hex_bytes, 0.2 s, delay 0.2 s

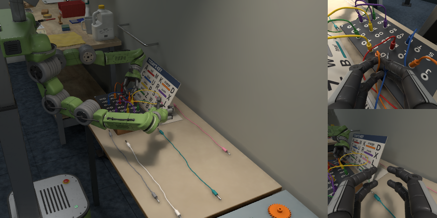R 13 886 1567, 30 26 92, 95 0 -31, 21, tips 18 -19 146, 18 19 146, -18 19 146, -18 -19 146. L -193 974 1909, -18 69 -70, -97 0 25, 0, tips 18 2 148, 18 -11 149, -18 -2 147, -18 18 146. Base. Camera 1051, 0 49 87, 100 -1 0

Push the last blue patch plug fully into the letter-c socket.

800800800800800800D52800800800800800800800800800800800800800800800800800800FFF8007C67DD80081A7D180084F7D48007A47E7800800800
